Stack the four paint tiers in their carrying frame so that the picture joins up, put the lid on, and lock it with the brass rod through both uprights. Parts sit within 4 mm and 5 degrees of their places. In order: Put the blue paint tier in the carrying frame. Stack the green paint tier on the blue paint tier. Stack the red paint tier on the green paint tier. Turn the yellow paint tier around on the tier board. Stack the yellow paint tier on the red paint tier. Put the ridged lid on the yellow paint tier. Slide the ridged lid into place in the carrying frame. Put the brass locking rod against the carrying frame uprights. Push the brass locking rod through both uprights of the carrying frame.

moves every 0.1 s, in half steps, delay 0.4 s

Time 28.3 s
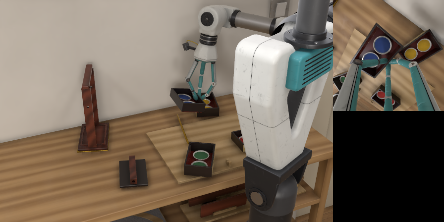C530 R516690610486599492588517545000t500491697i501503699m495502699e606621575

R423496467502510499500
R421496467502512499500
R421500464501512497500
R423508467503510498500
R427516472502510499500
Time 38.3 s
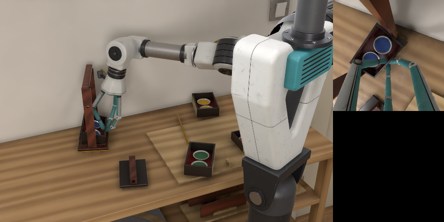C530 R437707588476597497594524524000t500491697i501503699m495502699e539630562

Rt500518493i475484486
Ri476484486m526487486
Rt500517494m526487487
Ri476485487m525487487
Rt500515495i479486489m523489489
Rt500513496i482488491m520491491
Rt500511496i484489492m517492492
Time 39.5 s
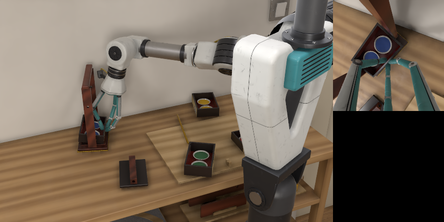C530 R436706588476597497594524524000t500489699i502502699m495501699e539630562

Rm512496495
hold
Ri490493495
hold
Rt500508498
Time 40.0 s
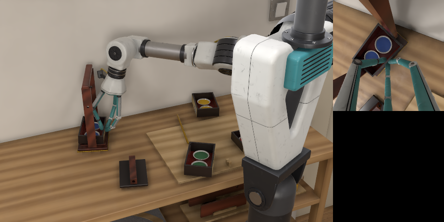C530 R437706588476597497594524524001t500487699i502502699m494501699e539630562

hold
Rm512496496
hold
R502498496500498500500
hold
R502500496500496500500
hold
R505500497500496500500
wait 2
R504500495
hold
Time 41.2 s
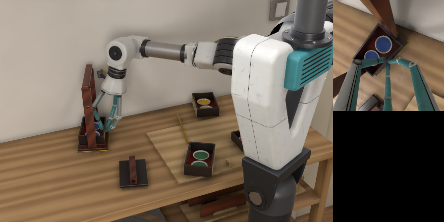C530 R437706588476597496594524525002t500487699i502502699m494501699e539630562

hold
hold
hold
R502498496
R502496496
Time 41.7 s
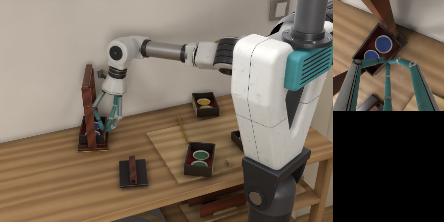C530 R437706588476597496593524526002t500487699i502502699m494500699e540630562

hold
hold
R503496498
hold
R505496497
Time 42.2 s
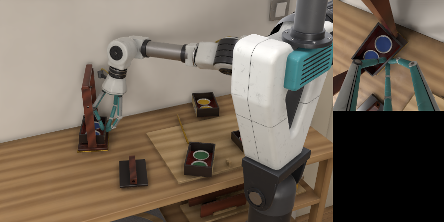C530 R437706588476597496593524526002t500487699i502502699m494500699e540630562

hold
hold
hold
Rt500506498i492495497m509497497
Rt500502499i497498499m503499499
Rt500499500i501500500m499500500
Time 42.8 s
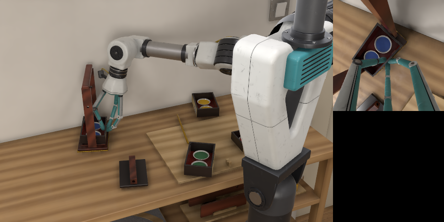C530 R438706588476597496593524526002t500487699i503502699m494500699e540630562

R500498496t500499500i501501500m499501500
Rt500499500i502501500m499502500
Rt500499500i502502500m498502500
R501496497t500496500i506504500m494504500
Rt500492499i511507500m491507500
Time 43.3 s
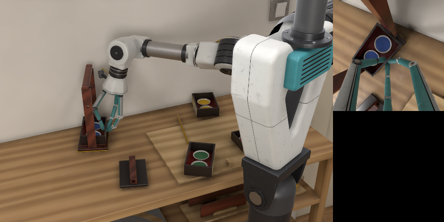C530 R438706588476597496593524526004t500485700i503501700m493500700e540630563

Rt500494500
Rt500499500m496504500
R501496497502500499500t500503500
Rt500505500m500501500
hold
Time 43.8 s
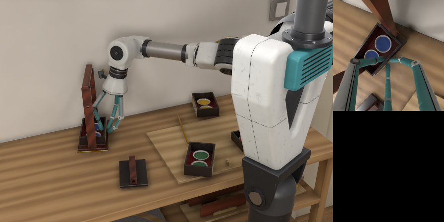C530 R438707588476597496593524526018t500479700i510506700m487505700e540630562

hold
hold
R498490497
R498484497
R498478497
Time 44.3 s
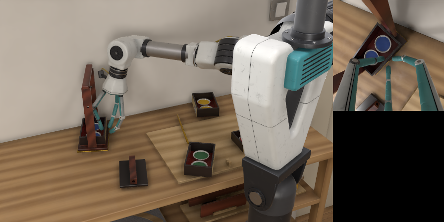C530 R438706588477597497594523527025t500481700i516509700m484509700e540630562

R500476496
R501474497
R502472496
R513468494
R525464491500502500500
R536462490
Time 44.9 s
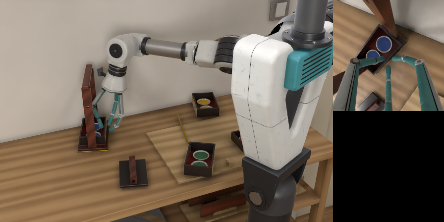C530 R438704588477597497594523527025t500481700i516510700m484509700e540629563

R539462488499504498500
R530472488
hold
hold
hold
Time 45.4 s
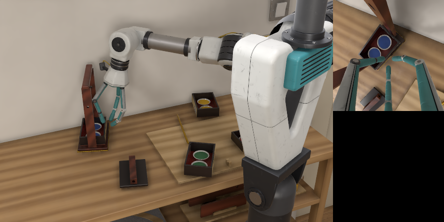C530 R440698587477597497594523526025t500481700i516510700m484509700e544628565

hold
R522488486500502500500
R545480474500506500500
R563474466499508498500
R570472461501510497500
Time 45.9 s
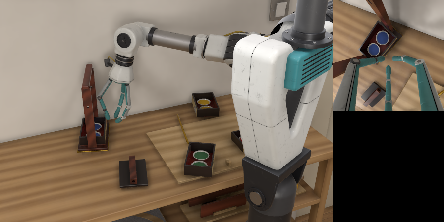C530 R444695586477597497594523525025t500481700i516510700m484509700e548628567

R571472459501510497500
R570472457501510497500e566512508
R573478455498510497500
R576486456498510497500
R578496454498512497500
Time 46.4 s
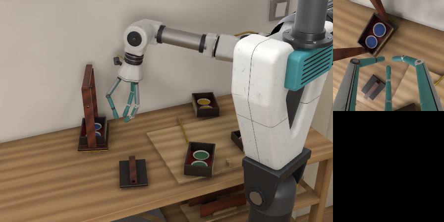C530 R454691582478597498595522521025t500481700i516510700m484509700e557630570

R579498456498512497500
R579500453498512497500
R578500454499510498500
R577500453499510498500
R578500454500510496500
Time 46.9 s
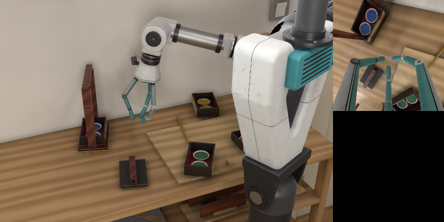C530 R468689574479598499597521513025t500481700i516510700m484509700e570632571

R578498454500512496500
R578500454500512496500
R578500454498512497500
R579498456498510497500
R577496457498510497500
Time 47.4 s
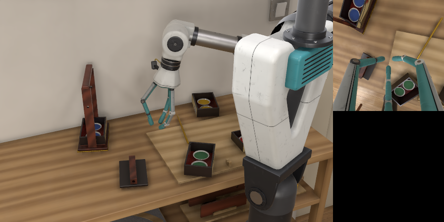C530 R484689565480598501598520506025t500481700i516510700m484509700e585633571

R577496457499510498500
R578498454499512498500
R578498452501512497500
R577498453500512496500
R572500453500510496500
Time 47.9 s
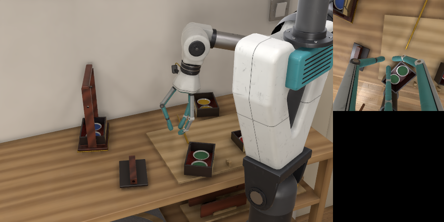C530 R500689557482598502598518498025t500481700i516510700m484509700e598632571

R564504458498508497500
R554510462499506498500
R546514464499506498500
R542518465499506498500
R538518467499506498500
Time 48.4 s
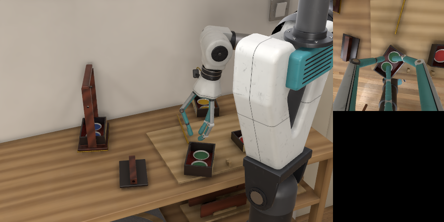C530 R515689549483599503598517490025t500481700i516510700m484509700e611628569

R535518469
R526512477
R515506486500502500500
hold
hold
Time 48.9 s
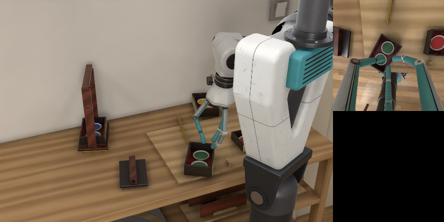C530 R524693543484599503598516486025t500481700i516510700m484509700e619625567

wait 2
R500502496
R500508496
R498512497
R499512498
R499512498
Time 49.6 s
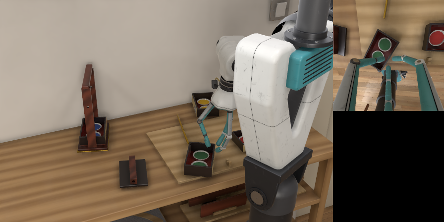C530 R527694541484599503598516485025t500481700i516510700m484509700e622624566

R501514497
R500514496
R500514496
R498512497
R498512497
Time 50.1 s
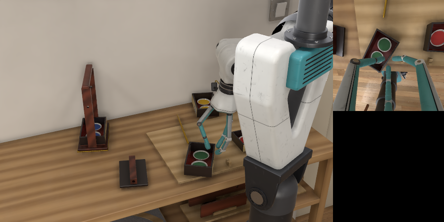C530 R527696541485599503598516485025t500481700i516510700m484509700e622625566

R498514497
R500514496
R501514497
R501514497
R499514498
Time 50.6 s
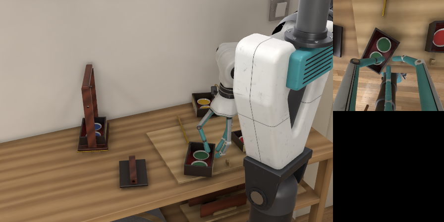C530 R526700541485599503598516485025t500481700i516510700m484509700e622626565

R498514497
R500514496
R500514496
R501514497
R499512498
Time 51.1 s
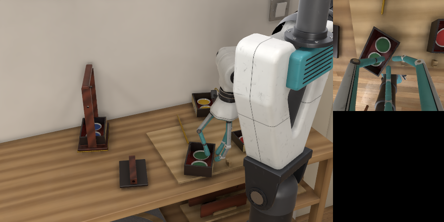C530 R526703541485599503598516485025t500481700i516510700m484509700e623627564

hold
hold
hold
hold
Rt500505500i496497500m504498500
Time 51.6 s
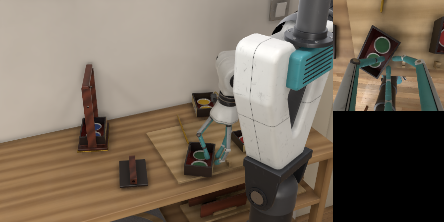C530 R526706541485599503598516485025t500481700i516510700m484509700e623628564

Ri495497500m505497500
Rt500506500i495497500
Rt500506500i495497500m505497500
Rt500506500i495497500m505497500
Rt500506500i495497500m505497500
Rt500501499i494496499m500500499
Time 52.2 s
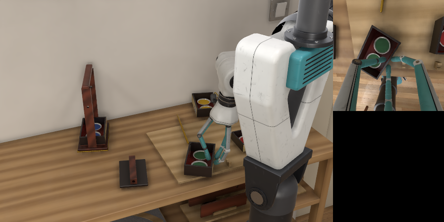C530 R526706541484599503598516485016t500486700i512507700m487507700e622628564

R501498497t500500499i494496499m499500499
Rt500510496i492494496m509494496
Rt500520493i481488490m521487491
Rt500528489i472482484m530482485
Rt500527488i472481483m529482484
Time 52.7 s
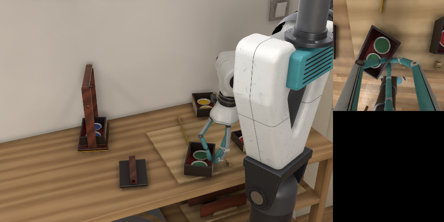C530 R526706541485599503598516485006t500490700i506505700m492506699e623628564

hold
hold
hold
hold
R498496497
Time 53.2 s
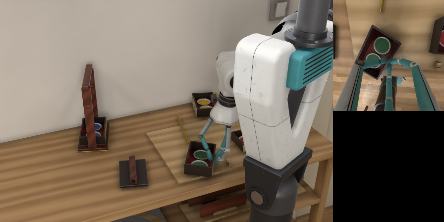C530 R526706541485599503598516485000t500492699i503505699m496505698e623628564

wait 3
R500492496
R498488497
R498482497
R499480498
R499478498
R498478501501498502500
R495476503502496503500
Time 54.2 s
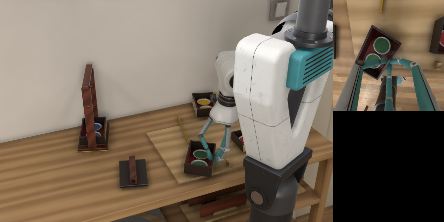C530 R526706541485599503598516485000t500493699i503505699m496505698e622628564

R493476504500496504500
R491476505500496504500
R491476505500496504500
hold
hold
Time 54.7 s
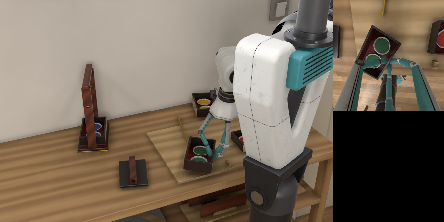C530 R526702541484599503598516486000t500493699i503505699m496505698e622627565

hold
hold
R489490509501498502500
R479486520501496502500
R471480532500494500500
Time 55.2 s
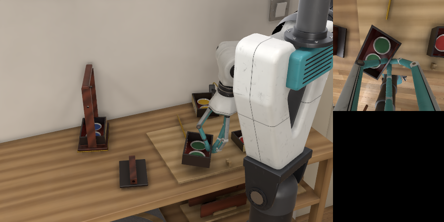C530 R524699542482598503598519488000t500493699i503505699m496505698e623625565

R467480534
R466478537500494500500
R464478536
R456482539501494502500
R444488542501494502500t500525489
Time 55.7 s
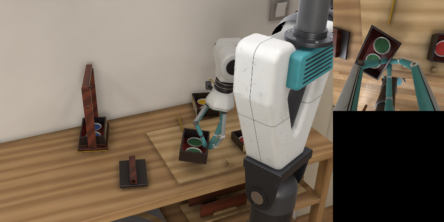C530 R521697546481598503598519490000t500493699i503505699m496505698e621625566

R433492544500494500500
R429492544500494500500
R427492542500494500500
R430492543501494502500
R430494543503494501500
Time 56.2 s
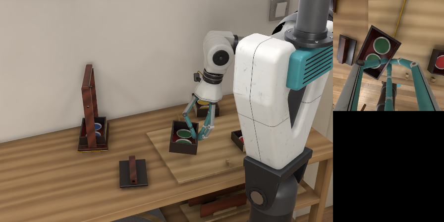C530 R513694554481598502598519494000t500493699i503505699m496505698e615627568

R430496543503494501500
R429496544501494502500
R430496546501494502500
R431494547501494502500
R431494547501492502500
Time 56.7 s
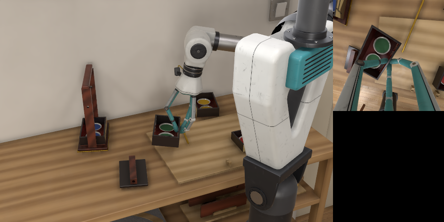C530 R499693564482598501598518498000t500493699i503505699m496505698e601631570

R430496546
R429496544500494500500e428504502
R429496544502494499500
R431496545503494501500
R438496541503494501500
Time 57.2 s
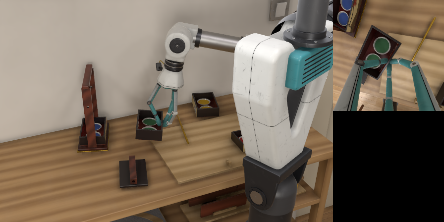C530 R485693573481598500598519502000t500493699i503505699m496505698e588633571

R446500534501494502500
R450502526
R451502523501496502500
R453502522
R452500520501496502500
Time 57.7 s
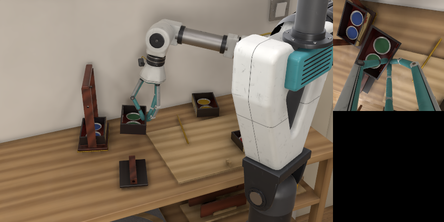C530 R471693582482598499598518507000t500493699i503505699m496505698e573632572

R459502514
R465500505
R472500501
R473498498
R473498498
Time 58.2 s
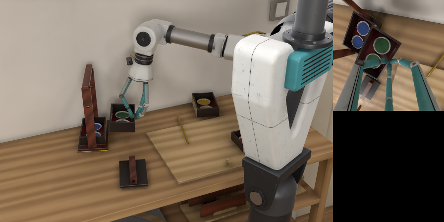C530 R461694587482598498598518509000t500493699i503505699m496505698e563631571

R475496497
R482496497
hold
hold
hold
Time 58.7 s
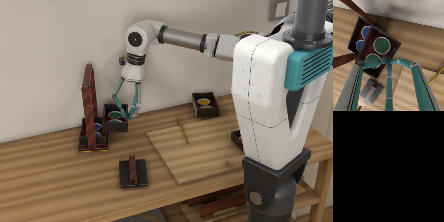C530 R455695588482598498598518510000t500493699i503505699m496505698e557630570

R498498497
R495498496
R491498496
R488496496
R485496495
R485494495
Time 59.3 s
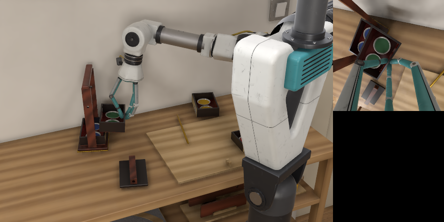C530 R453695588481598499598519510000t500493699i503505699m496505698e554629569

R485494495
R486496497
R483496496
R483498496
R483498496m527481485
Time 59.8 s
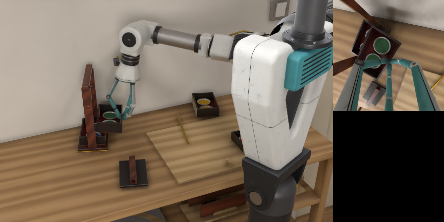C530 R451695588481598498598519510000t500493699i503505699m496505698e552629569

R502496496
hold
hold
hold
hold
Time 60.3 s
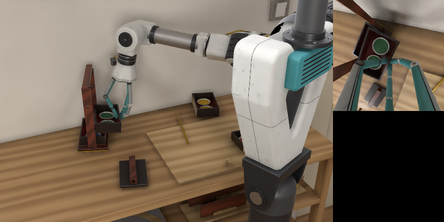C530 R448695589482598499598518510001t500493699i504505699m497506698e549628568

hold
R505498497500502500500
R508498498499502498500
R511498498499504498500
R512498497499504498500
R510496496499506498500
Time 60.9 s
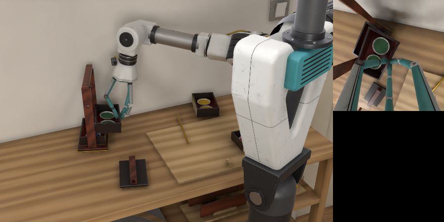C530 R449695588481598499598519510000t500493699i504505699m497506698e550628568

R509496495499506498500
R507496496499506498500
R505496497499506498500
R505496497497506499500
R505494497497506499500
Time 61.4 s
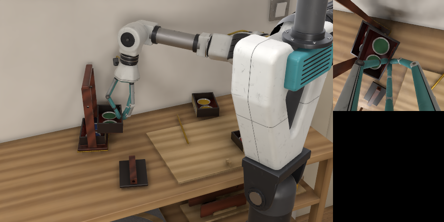C530 R451695588483598498598517507000t500493699i504505699m497506698e551628569

hold
hold
R502496496
hold
hold
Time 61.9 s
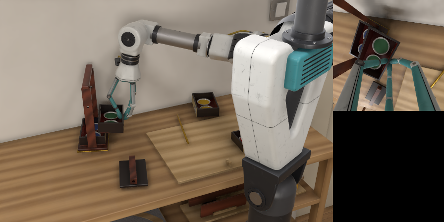C530 R452695588484599498599516503000t500493699i504505699m497506698e551628569

hold
hold
R498496497
R496496498503502501500
R494494499
R494494499
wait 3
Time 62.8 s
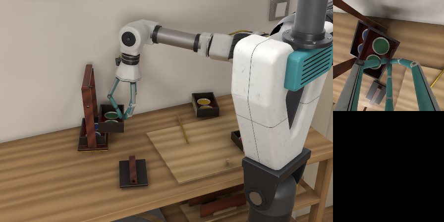C530 R452695588484599498599516502000t500493699i504505699m497506698e551628569

hold
R496496498
R493496497
R491494496
R491496496
R491496496
R492496495
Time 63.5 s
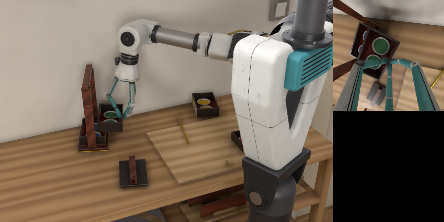C530 R452695588484599498599516501000t500493699i504505699m497506698e551628569

R490496495
R488496496
R485496495
R485496495
R485496495
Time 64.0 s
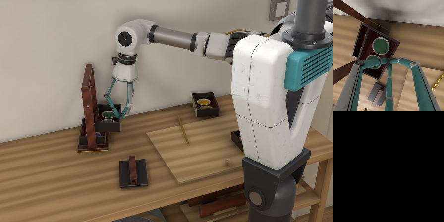C530 R450695588484599498599516501000t500493699i504505699m497506698e549628568

R486496497
R486496497
R486498497
R485498495
R485498495
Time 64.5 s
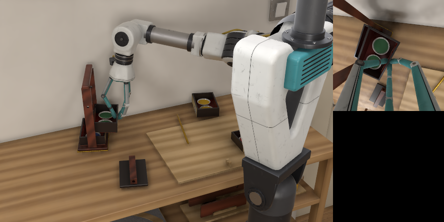C530 R447695588484599498599516501000t500493699i504505699m497506698e546627567

R485496495
R486496497
R485496495
R485496495
R485496495
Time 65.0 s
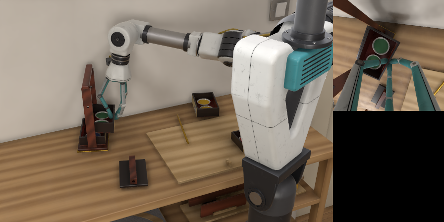C530 R444695588484599498599516501000t500493699i504505699m497506698e543626566

R486496497
R485498498
R485498498
R483496496
R483496496
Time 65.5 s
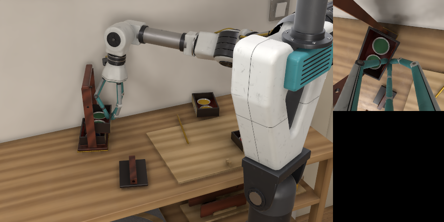C530 R441695587484599498599516501000t500493699i504505699m497506698e540625565

R486496497
hold
hold
hold
hold
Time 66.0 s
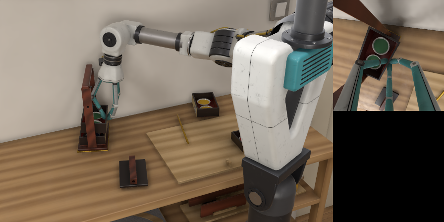C530 R438695587484599498599516501000t500493699i504505699m497506698e536624564

R500496496
R499498494
R499500494
R499502494
R500502496
R500502496
R501502497
